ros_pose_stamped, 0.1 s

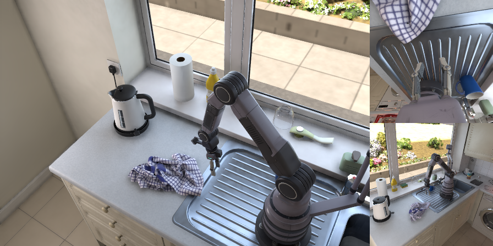R 272 185 115, -12 -10 -99, 80 -60 -4, 37. Camera -561 414 1272, 69 -10 -71, -22 -97 -7
pose: {position: {x: 0.2723, y: 0.1849, z: 0.1153}, orientation: {x: 0.892, y: 0.445, z: -0.076, w: 0.016}}
gripper: {position: 0.0369}

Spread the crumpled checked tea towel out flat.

pose: {position: {x: 0.2688, y: 0.2246, z: 0.1083}, orientation: {x: 0.858, y: 0.510, z: -0.058, w: 0.027}}
gripper: {position: 0.0320}
